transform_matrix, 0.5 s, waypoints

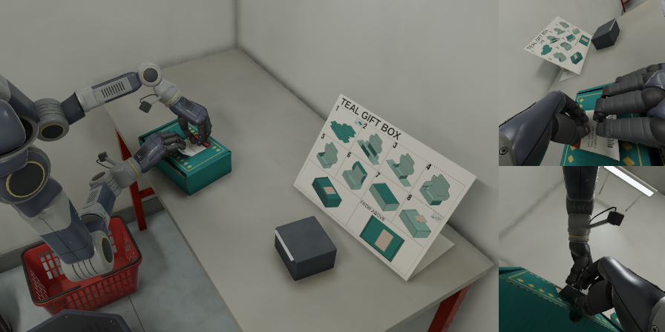R 535 60 901, 90 5 -44, 44 -5 90, 16, tips 15 32 124, 21 62 125, 4 62 125, -12 63 121, -27 65 109. L 602 54 890, 7 -5 -100, -55 83 -7, 3, tips 16 -38 124, 21 -56 126, 4 -56 126, -12 -56 122, -28 -59 109. Base. Camera 21 -927 1774, 47 59 -66, 78 -63 0
right matrix: -0.017 0.438 0.899 0.535 0.998 -0.053 0.045 0.060 0.068 0.897 -0.436 0.901; gripper: 0.016; thumb: 0.015 0.032 0.124; index: 0.021 0.062 0.125; middle: 0.004 0.062 0.125; ring: -0.012 0.063 0.121; little: -0.027 0.065 0.109
left matrix: -0.831 -0.552 0.066 0.602 -0.555 0.831 -0.046 0.054 -0.030 -0.075 -0.997 0.890; gripper: 0.003; thumb: 0.016 -0.038 0.124; index: 0.021 -0.056 0.126; middle: 0.004 -0.056 0.126; ring: -0.012 -0.056 0.122; little: -0.028 -0.059 0.109
base: 0.000 0.000 0.000

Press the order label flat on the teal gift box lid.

right matrix: -0.017 0.439 0.898 0.535 0.998 -0.053 0.045 0.060 0.067 0.897 -0.437 0.901; index: 0.021 0.063 0.126
left matrix: -0.833 -0.551 0.055 0.595 -0.553 0.832 -0.044 0.052 -0.021 -0.067 -0.998 0.883; gripper: 0.012; thumb: 0.019 -0.029 0.126; ring: -0.012 -0.057 0.122
